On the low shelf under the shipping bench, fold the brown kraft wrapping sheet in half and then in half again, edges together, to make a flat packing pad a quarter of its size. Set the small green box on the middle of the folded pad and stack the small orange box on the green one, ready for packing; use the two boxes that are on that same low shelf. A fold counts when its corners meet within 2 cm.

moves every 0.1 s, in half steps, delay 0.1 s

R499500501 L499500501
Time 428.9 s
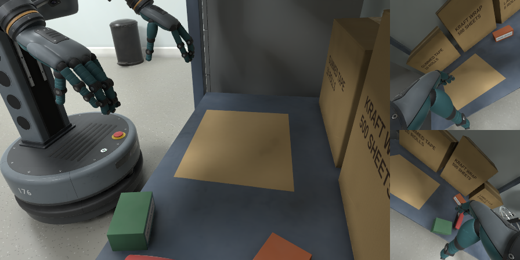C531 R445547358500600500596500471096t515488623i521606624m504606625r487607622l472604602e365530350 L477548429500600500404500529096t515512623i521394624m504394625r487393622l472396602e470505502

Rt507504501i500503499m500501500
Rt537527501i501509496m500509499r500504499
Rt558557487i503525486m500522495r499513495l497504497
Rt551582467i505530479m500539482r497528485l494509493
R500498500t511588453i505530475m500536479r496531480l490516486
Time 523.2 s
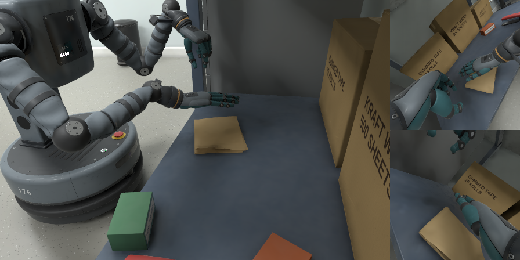C531 R504603437539592511588460524029t556603575i526642599m505654602r482643600l460622586e424572371 L497568475513599489428517567018t515477624i515430625m506457574r490460566l478461560e440576511

R481474402497504517500e484464429 L488498525500498500500
R478474402497506517500e483458430
R481474402495506518500
R479474403495506518500
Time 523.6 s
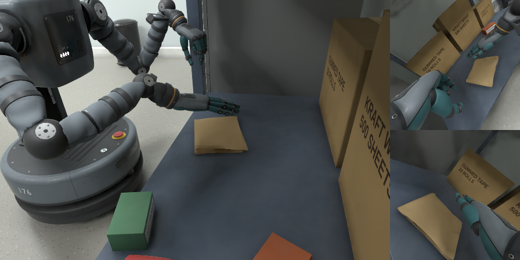C531 R499597415527596507594472522029t556603575i526642599m505654602r482643600l460622586e420564355 L495567481513598488427518566018t515477624i515430625m506457574r490460566l478461560e436577513

R479474403495506518500
R481476408495504518500
R483478416495504515500
R486482433497504511500
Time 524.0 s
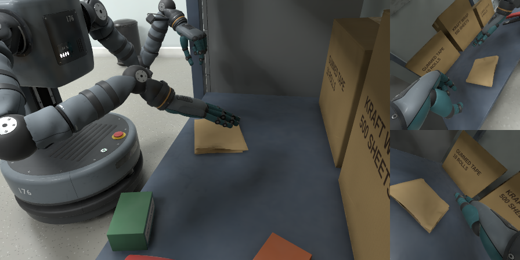C531 R495592394514599502597486519029t556603575i526642599m505654602r482643600l460622586e415555343 L495567481513598488427517566018t515477624i515430625m506457574r490460566l478461560e436577513

R492490463 L500498500
hold
hold
hold
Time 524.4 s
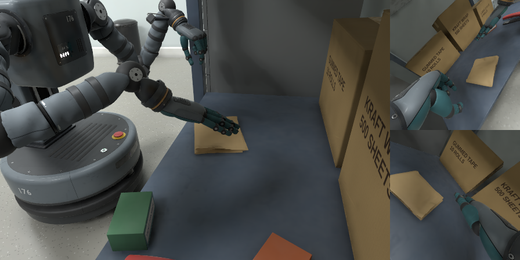C531 R493589385509600501598491517029t556603575i526642599m505654602r482643600l460622586e412551339 L495567481513598489427517566018t515477624i515430625m506457574r490460566l478461560e436577513

Rt501500500i500499501l500502497
Rt513489507i499494507m500496504r501499501
Rt521462524i497485514m499486512r502493507l501500499
Rt508432541i496476518m499470519r503483514l504495506
Rt470411543i496475516m499465518r504475517l507491509
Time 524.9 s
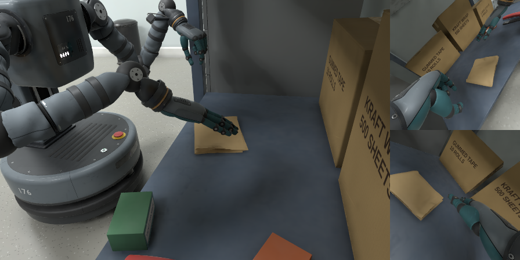C531 R493589385509600501598491517047t576570597i524627613m504639614r484636607l462620589e412551339 L495567481513598489427517566018t515477624i515430625m506457574r490460566l478461560e436577513

Rt445421527i497479511m500468511r503473515l510485513
Rt451452510m500481504l507488509
Rt474474498r501489504
Rt491489497l501498502
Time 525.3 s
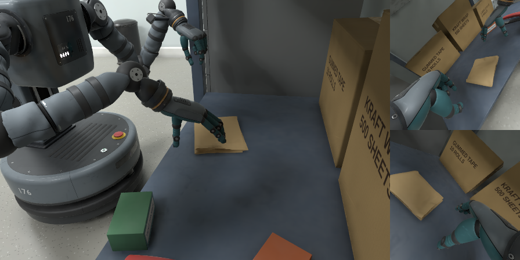C531 R493589385509600501598491517096t522494625i521606624m504607625r487609621l471603602e412551339 L495567481513598489427517566018t515477624i515430625m506457574r490460566l478461560e436577513

R493498493501502501500t494496499i500498501m500497500r500496500l501499501
R475496468500504503500t495500500r500497500l501500500
R457496447500506503500
R449496435500508503500
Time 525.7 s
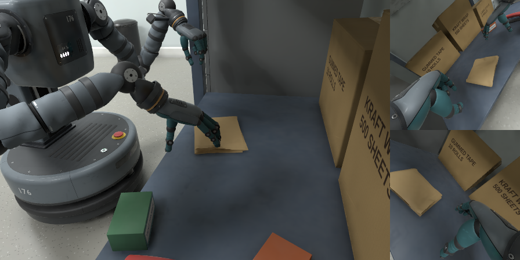C531 R489589380507600501599493515096t516489624i521604625m504604625r487605622l472602603e409550337 L495567481513598489427517566018t515477624i515430625m506457574r490460566l478461560e436577513

R445494431500510506500
R443494430500510506500
R443494430500508506500
R443494430500508506500
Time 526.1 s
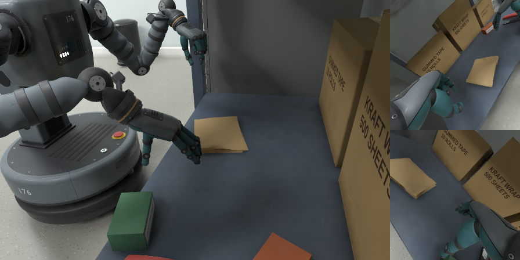C531 R477588365504600500600496508096t515490624i521604625m504604625r487604622l472601604e394544330 L495567481513598489427517566018t515477624i515430625m506457574r490460566l478461560e436577513

R446494430501510504500
R449494435500510503500
R452494441499508504500
R459496448500506506500
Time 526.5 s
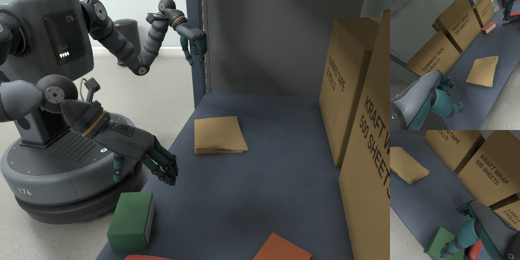C531 R464586348501600500600499501096t515490624i521604625m504604625r487604622l472601604e376532326 L495567481513598489427517566018t515477624i515430625m506457574r490460566l478461560e436577513

R468498458500506503500
R483498477
hold
hold
